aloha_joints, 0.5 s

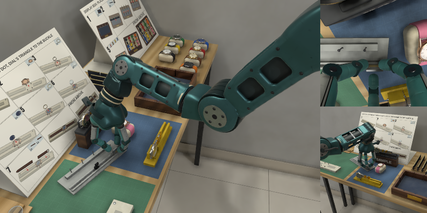R joints 11 25 71 34 -78 122, 540 -31 35, -8 2 -100, -69 -73 4, 22, tips 0 -19 152, 16 9 152, -17 10 152. Torso joints 779. Base. Camera 166 464 665, 33 -71 -63, -91 -43 0
[0.198, 0.429, 1.238, 0.591, -1.367, 2.124, 0.15, 0.000, -0.019, 0.152, 0.016, 0.009, 0.152, -0.017, 0.010, 0.152, 0.779, 0.000, 0.000, 0.000]

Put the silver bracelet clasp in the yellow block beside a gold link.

[0.198, 0.429, 1.223, 0.592, -1.354, 2.116, 0.08, 0.000, -0.014, 0.152, 0.012, 0.007, 0.152, -0.013, 0.008, 0.152, 0.779, 0.000, 0.000, 0.000]
